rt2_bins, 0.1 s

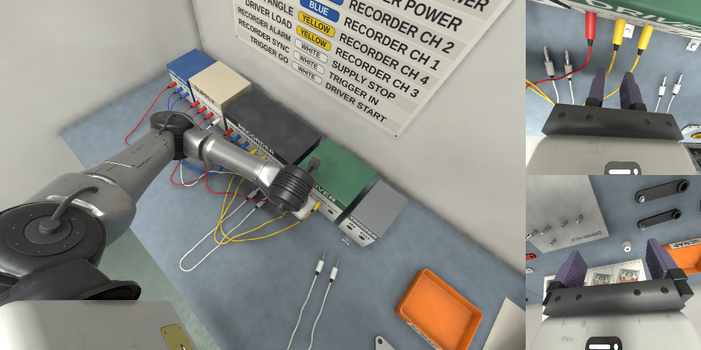R 356 -446 957, 0 0 -100, 0 100 0, 94. L 409 166 916, 21 2 -98, 9 -100 0, 26. Base. Head 50 62. Camera 201 49 1511, 30 36 -88, 77 -64 0

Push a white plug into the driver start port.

0 128 128 128 128 128 128 0 122 121 128 128 128 132 184 128 128 128 128 128
